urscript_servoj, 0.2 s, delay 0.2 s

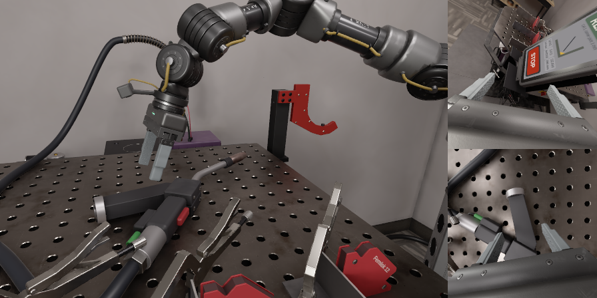R joints -35 119 2 70 -45 22 -49, 485 -764 99, 28 -19 -94, -57 -82 0, 78. L joints 99 30 -68 136 -64 -15 -21, 444 0 237, 37 -72 -59, -70 -63 33, 110. Torso joints 784. Camera 902 -395 327, -85 -41 -33, -44 90 3
servoj([-0.6071, 2.0748, 0.0400, 1.2231, -0.7907, 0.3806, -0.8470]) # right
rq_move(74) # right
servoj([1.7212, 0.5191, -1.1951, 2.3730, -1.1256, -0.2658, -0.3586]) # left
rq_move(0) # left
set_torso([0.784])

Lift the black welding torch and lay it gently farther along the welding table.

servoj([-0.8392, 2.0690, 0.1203, 1.1303, -0.6557, 0.3895, -0.8070]) # right
servoj([1.7216, 0.5200, -1.1947, 2.3750, -1.1256, -0.2660, -0.3573]) # left
